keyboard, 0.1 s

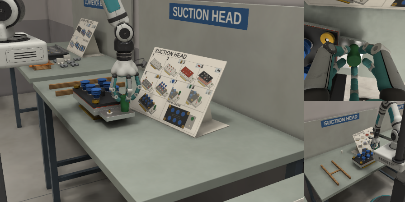R -106 413 1314, 0 100 0, -23 -1 -97, 43, tips 0 -29 147, 26 -8 147, 17 23 147, -19 25 147, -28 -9 147. Base. Camera 526, 0 31 95, 100 0 0

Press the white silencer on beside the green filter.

> r12 w4 x5
